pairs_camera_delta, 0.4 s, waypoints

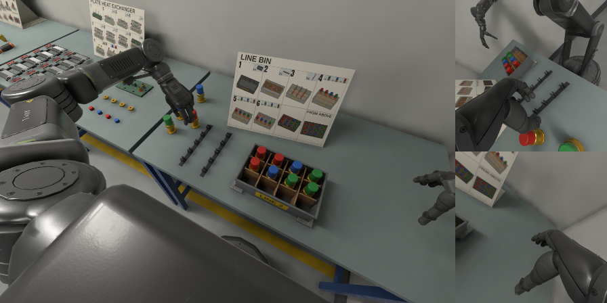R 496 122 461, 0 56 83, 46 -73 50, 96, tips 15 -12 123, 21 106 124, 4 106 125, -13 107 122, -28 104 102. L -171 -127 679, 1 57 82, -77 -52 37, 41, tips 15 -18 124, 23 -75 125, 6 -75 125, -10 -40 66, -21 -39 59. Base. Head 28 56. Camera 1476, 0 -56 -83

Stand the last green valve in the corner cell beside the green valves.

R: position x=+0 y=+0 z=+0 | L: position x=-78 y=-36 z=+30 rotation rx=+0.7 ry=-6.8 rz=-8.9 grip=-1 thumb thumb_x=+0 thumb_y=+0 thumb_z=+0 index index_x=+0 index_y=+0 index_z=+0 middle middle_x=+0 middle_y=+0 middle_z=+0 ring ring_x=+0 ring_y=+0 ring_z=+0 little little_x=+0 little_y=+0 little_z=-1 | base forward=+0 left=+0 turn_left=+0.0
